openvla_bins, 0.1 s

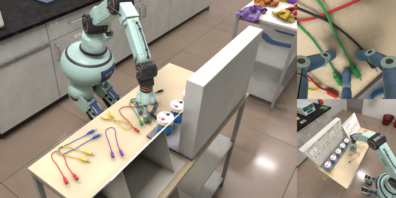R -13 76 1483, -2 80 61, 83 35 -43, 41, tips 0 -29 147, 24 14 146, -24 14 147. Base. Camera 984, 2 -79 -61

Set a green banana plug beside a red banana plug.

129 128 127 128 128 128 86 128 129 128 127 128 128 128 128 128 128 128 128
